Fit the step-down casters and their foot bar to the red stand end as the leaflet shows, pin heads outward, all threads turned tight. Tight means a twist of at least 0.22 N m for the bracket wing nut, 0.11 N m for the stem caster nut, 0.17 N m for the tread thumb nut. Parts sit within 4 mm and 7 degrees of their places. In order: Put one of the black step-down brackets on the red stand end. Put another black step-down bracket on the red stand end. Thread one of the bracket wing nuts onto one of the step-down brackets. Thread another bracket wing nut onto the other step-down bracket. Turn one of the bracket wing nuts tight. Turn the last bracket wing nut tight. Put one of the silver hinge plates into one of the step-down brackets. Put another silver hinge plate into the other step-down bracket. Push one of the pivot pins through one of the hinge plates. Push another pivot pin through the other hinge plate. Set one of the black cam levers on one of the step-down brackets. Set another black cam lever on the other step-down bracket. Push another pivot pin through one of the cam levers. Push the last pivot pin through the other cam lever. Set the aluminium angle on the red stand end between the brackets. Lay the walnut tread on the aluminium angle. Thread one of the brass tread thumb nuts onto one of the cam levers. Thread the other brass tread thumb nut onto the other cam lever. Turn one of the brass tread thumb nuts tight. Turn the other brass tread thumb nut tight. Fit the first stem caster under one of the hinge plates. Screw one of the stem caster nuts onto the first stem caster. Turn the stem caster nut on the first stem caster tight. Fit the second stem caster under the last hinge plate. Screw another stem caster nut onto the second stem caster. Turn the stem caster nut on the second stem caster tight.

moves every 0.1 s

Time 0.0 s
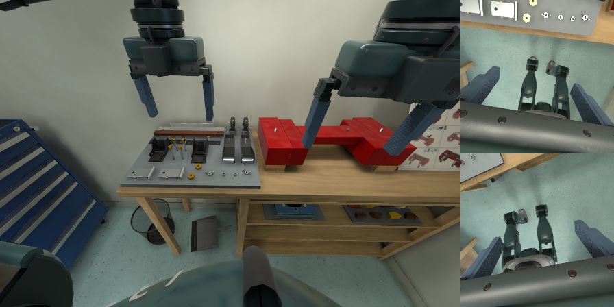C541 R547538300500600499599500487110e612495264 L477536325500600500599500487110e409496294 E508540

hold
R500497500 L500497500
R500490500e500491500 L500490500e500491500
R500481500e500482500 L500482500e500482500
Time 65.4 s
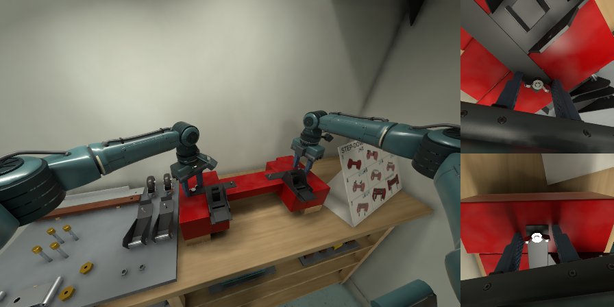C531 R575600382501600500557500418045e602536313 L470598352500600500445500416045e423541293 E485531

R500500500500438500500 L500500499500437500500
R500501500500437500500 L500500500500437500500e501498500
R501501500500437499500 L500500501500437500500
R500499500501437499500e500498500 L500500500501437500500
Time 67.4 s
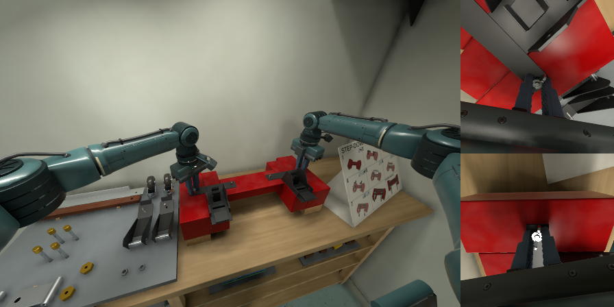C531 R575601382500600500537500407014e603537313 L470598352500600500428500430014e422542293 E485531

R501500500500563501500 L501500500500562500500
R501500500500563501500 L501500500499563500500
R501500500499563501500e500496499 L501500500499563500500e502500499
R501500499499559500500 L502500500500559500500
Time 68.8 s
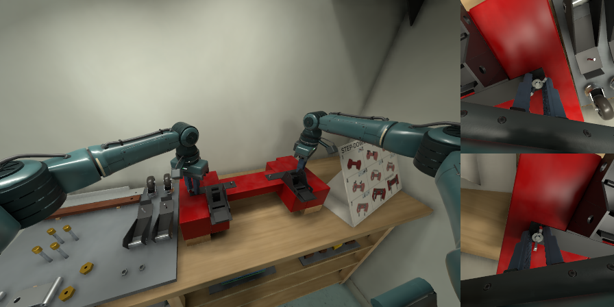C531 R575601382501600501441501419024e602535313 L470598352501600501403500523022e422543293 E485531

R500500500500438499500e500501500 L501500500500438500500e501498499
R500500500500437499500 L500500501500437500500
R500500500500437499500 L500500501500437500500
R500500500500437500500e500501500 L500500500501438500500e500499500
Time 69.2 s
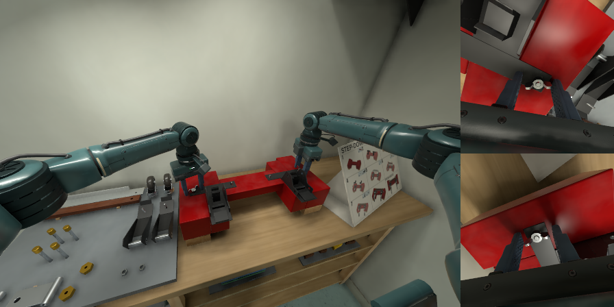C531 R575601382501600500526500404045e603536313 L470598352501600500421501439045e422543293 E485531

R500500500500437500500 L500500500500437500500
R500500500500438499500 L500500500500437500500
R500500500500438499500 L500500500500437500500e501497500
R500500500500437499500e500501500 L500500500500438500500
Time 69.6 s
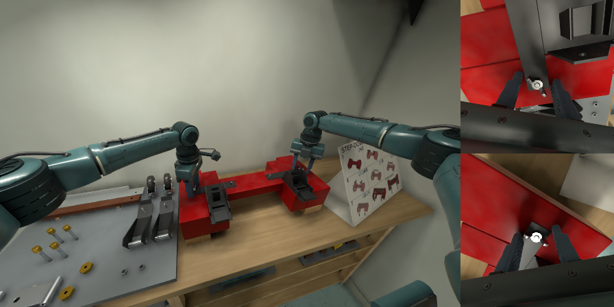C531 R575600382501600500592499460045e603537313 L470598352500600500499500400045e423541293 E485531

R500500500500437500500 L500499500501438500500
R499500500501438500500e500498501 L500500499500438500500
R500501500501438499500 L500501499500437500500
R500500500501437499460 L500500500500437500460
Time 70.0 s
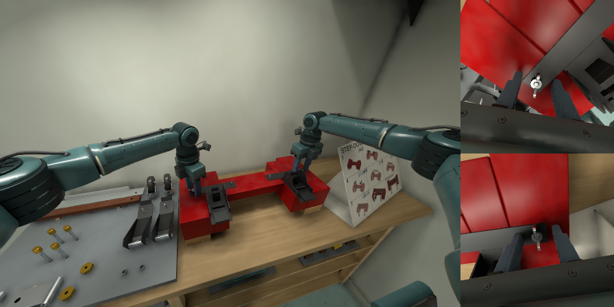C531 R575601382501600500589499546045e603537313 L470598352500600500577500436045e422541293 E485531

R500500500500437499460 L500500500500437500460
R501500500500445499460e499500501 L500500500500445500460e500498500
R500500500500485500465 L500500500500484500500
R500499500500528500500 L500500500500528500500
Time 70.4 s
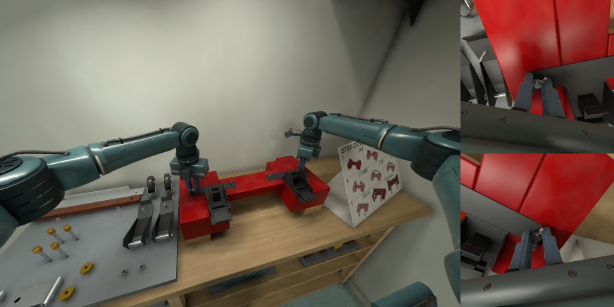C531 R575601382501600500559499581015e603538313 L470598352500600500598500478015e423541293 E485531

R500500500500552501500 L502500500500552500500
R500500500500557501500e499496500 L502500500500557500500e500500501
R500500500499557501500 L502500500500558500500
R500500500499557501500 L502500500499558500500
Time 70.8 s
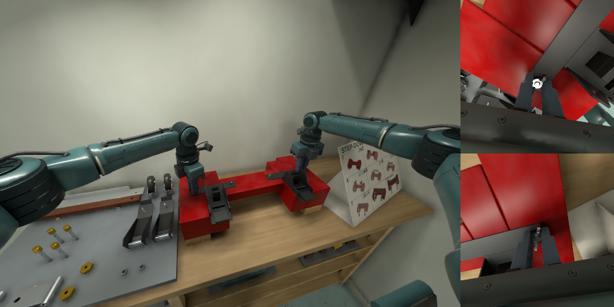C531 R575600382501600500599499514015e603537313 L470598352500600501553500415014e422541293 E485531

R500500500500557501500 L502500500499558500500e501501500
R501500500500556500500 L501500500500557500500
R501500500500552500500 L500500499500552500500
R501500500500546500500 L499500500499545500500
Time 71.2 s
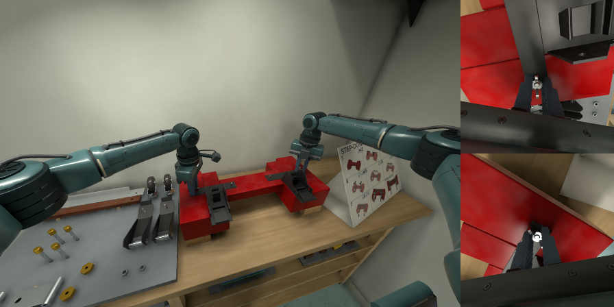C531 R575601382501600500582499442015e603537313 L470599352500600500479500402015e423543293 E485531

R501500500500539501500 L500500500499538500500e501498500
R501500500500532501500e499497501 L501500500500532500500
R501500500499520500500 L501500500501520500500
R501500500500509500500 L501500500500509500500
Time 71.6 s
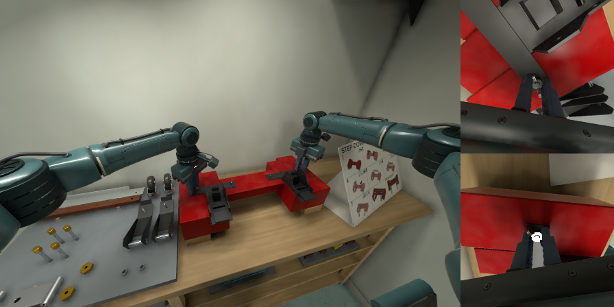C531 R575601382501600500556500417015e602536313 L470598352500600500446500416015e423542293 E485531

hold
hold
R501500500500502500523 L501500500501501500523
hold
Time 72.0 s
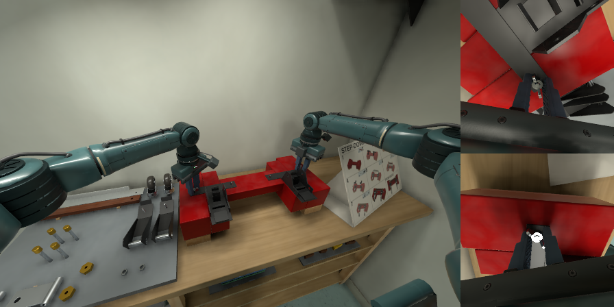C531 R575601382501600500555500417024e602536313 L470598352500600500445500416023e423542293 E485531

hold
hold
hold
hold
R500498500 L500498500
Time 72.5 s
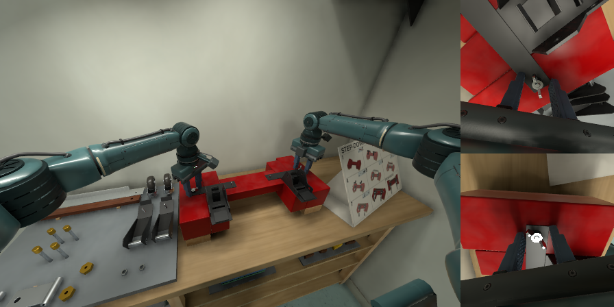C531 R575601382501600500555500416038e602536313 L470598352500600501445501416038e422542293 E485531

R500490500 L500490500
R500482499 L499480500
R500477495500499500500 L494475498
R499477489500497500500 L487477494500499500500
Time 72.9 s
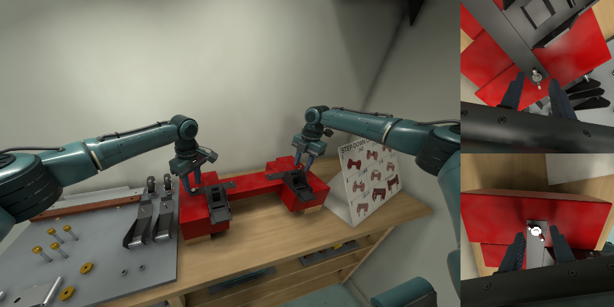C531 R575595382501600500555500416038e603534312 L469592352500600501445501416038e422539293 E485531

R493475479500487500500 L473486485499496500500
R485476470500475500520 L459495478499493500520e457497481
R478480466500462499500 L447504472500491500500e447498472
R473485468500452499500 L441510469500489500500
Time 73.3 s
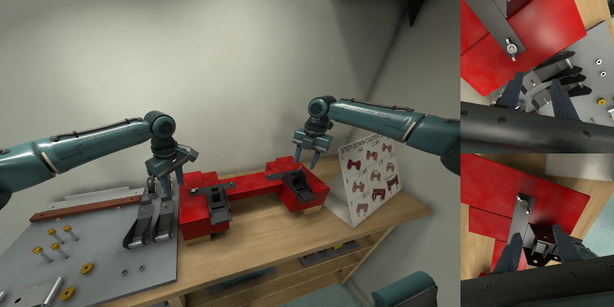C531 R570585371501600501579500439052e609532307 L454589344500600501452500412047e406537285 E485531

R471491471500447499500e504497495 L439513468499489500500
R470493474500445499500e501495498 L440514468499489500500
R469496476500445499500e498496501 L442515469499489500500
R469498476499445499500e496499504 L446515471500490500500
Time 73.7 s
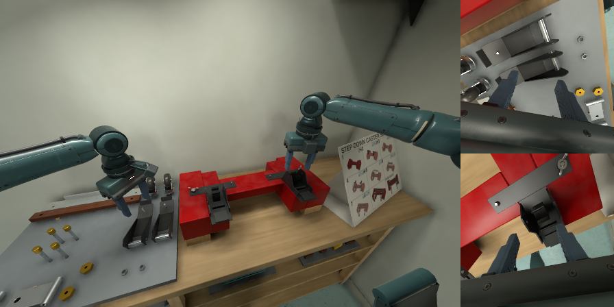C531 R557582360501600501599499512058e610530306 L429594330500600500467500406058e386539268 E485531

R468499477499446499500e494499506 L454512476500492500500
R468500478500445499500e492497507 L463509480499494500500
R467501479500445500500e489497509 L475506487
R467501480500445499500e488497510 L484503491
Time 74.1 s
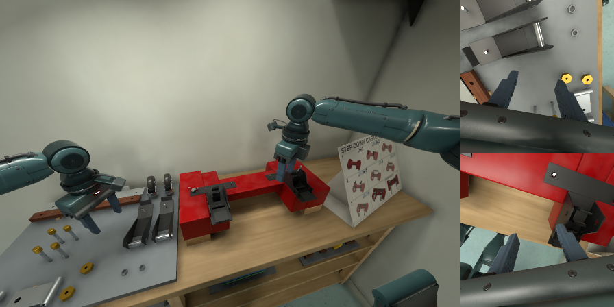C531 R544581350501600501562498579058e607530308 L413599322501600500476500403058e377541255 E485531

R466502480500446499500e485498512 L492501496
R466502481500446499500e483498513 L497500499
R465504481499445499500e481498514
R465504482499445499500e479499515
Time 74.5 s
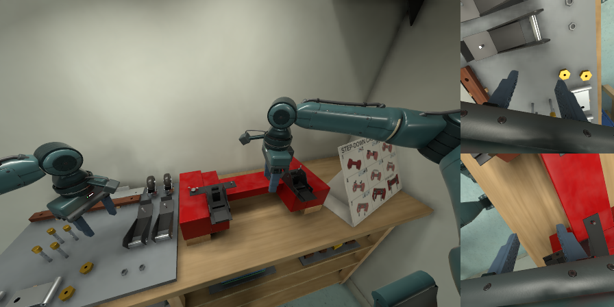C531 R530582342501600501488499599058e600528314 L411599321500600500476500403058e377542253 E485531

R465504482500445500500e478498514 L500500500
R465505483500445500500
R465506483500445500500
R464506484500445499500
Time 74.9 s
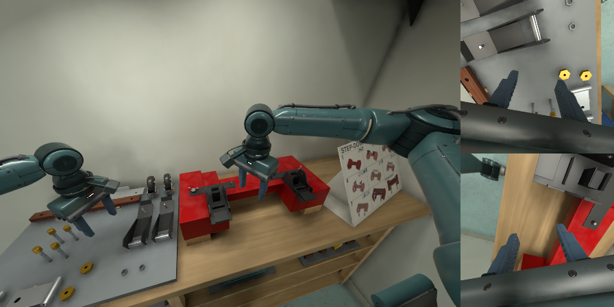C531 R515584334500600501421500561058e589529320 L411599321500600500476500403058e377542253 E485531

R464506484500445499500e469502514
R464506485500445500500e468501512
R465507486500445500500e467504511
R464508487500445500500e466505510
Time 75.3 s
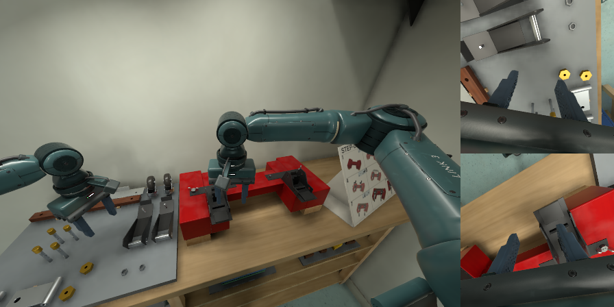C531 R501587328501600501401501487058e576530325 L411599321500600500476500403058e377542253 E485531

R464508488500445500500e465507509
R463508489500446500500e464507507
R462510489500448500500e462508505
R460511491500452500500e460508503
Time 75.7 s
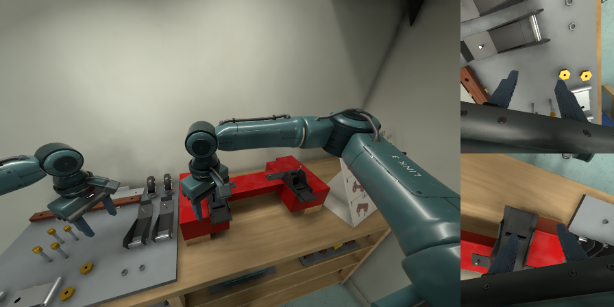C531 R485591323501600500438501421058e560533328 L411599321500600500476500403058e376542253 E485531

R460511493500462500500e461508501
R463511495500474501500e464507499
R472509497500486501500
R482506499500494500500
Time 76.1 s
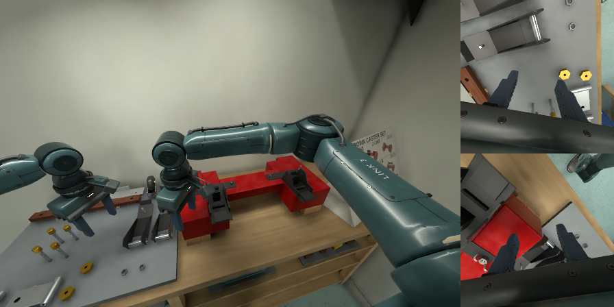C531 R470595320500600500475500403058e545535328 L411599321500600500476500403058e377541253 E485531

R491503500
hold
hold
hold
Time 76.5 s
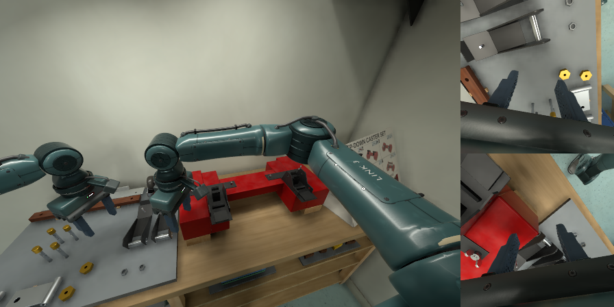C531 R468596320501600500477500403058e543536327 L411599321500600500476500403058e377541253 E485531

B501502503
B503506511
B506512524
B509519536
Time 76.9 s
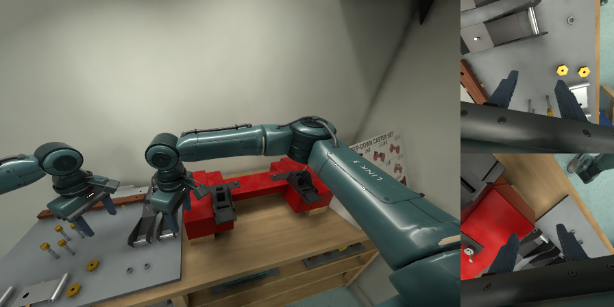C531 R468596320500600500476500403058e542536327 L411598321500600500476500403058e376542253 E485531

R498500500500500500500 B512526548
B514531556
B516534563
B517536567
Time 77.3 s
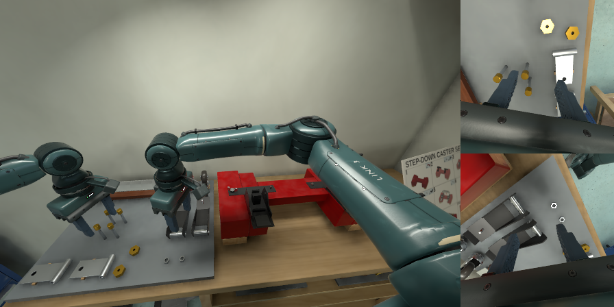C531 R468596320500600500476500403058e543536327 L411599321500600500476500403058e376542253 E485531

B517537569
B516537568
B515535564
R501500500 B514532558
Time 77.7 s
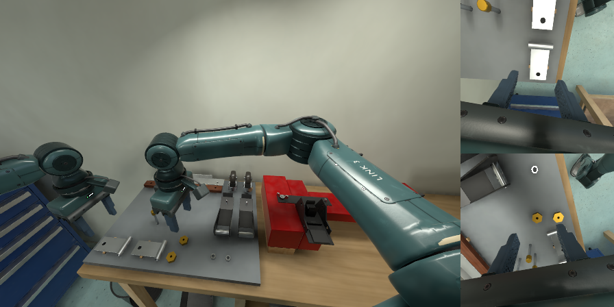C531 R468596320500600500476500403058e543536327 L411599321500600500476500403058e377541253 E485531

B512527550
B510521540
B507515528
B504508515
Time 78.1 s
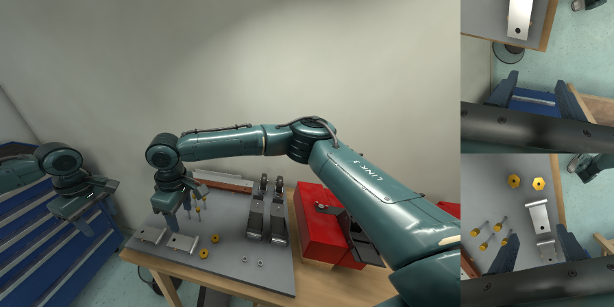C531 R468596320500600500476500403058e543536327 L411599321501600500476500403058e377542253 E485531

hold
hold
hold
hold
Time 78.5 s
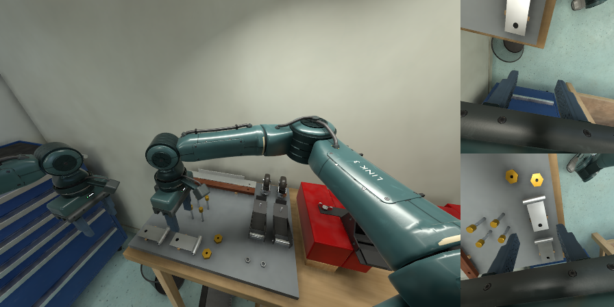C531 R468596320500600500476500403058e543536327 L411599321500600500476500403058e376542253 E485531

hold
R500509500
R500518500
R499530500
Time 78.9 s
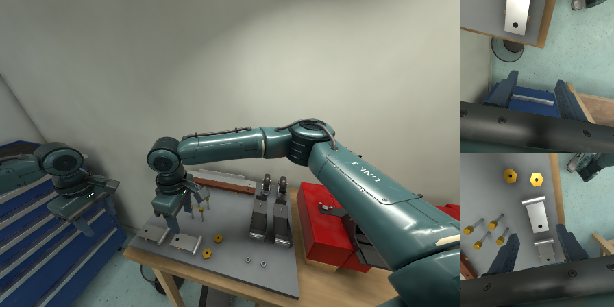C531 R468599320500600500476500403058e543538327 L411599321500600500476500403058e376542253 E485531

R499537501
R499539500
R499533500
R499524500e496511499
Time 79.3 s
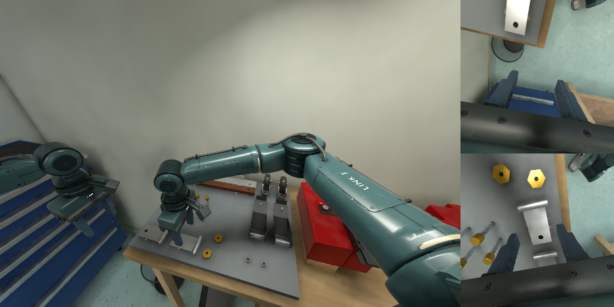C531 R468614320500600500476500403058e542546327 L411599321500600500476500403058e376542253 E485531

R499516500e498506499
R500508500e500501500
hold
hold
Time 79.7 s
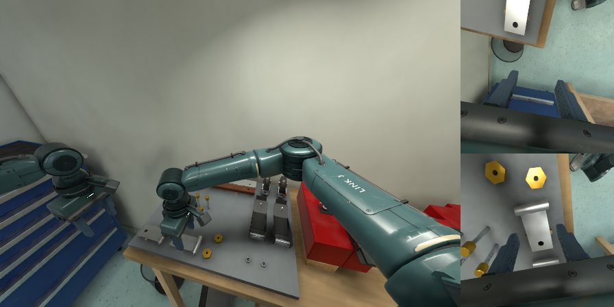C531 R468618320500600500477500403058e541547327 L411598321500600500476500403058e377541253 E485531

hold
hold
hold
hold
R501501500
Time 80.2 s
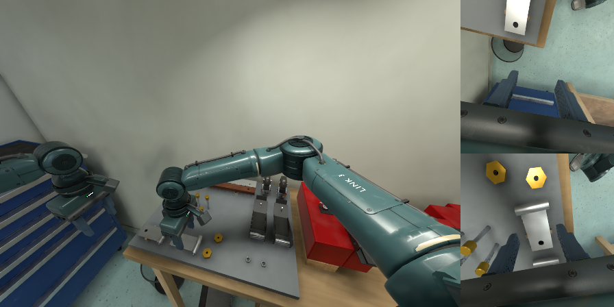C531 R468618320500600500476500403058e541547327 L411598321500600500476500403058e377541253 E485531

hold
hold
hold
R500506500
R500512500
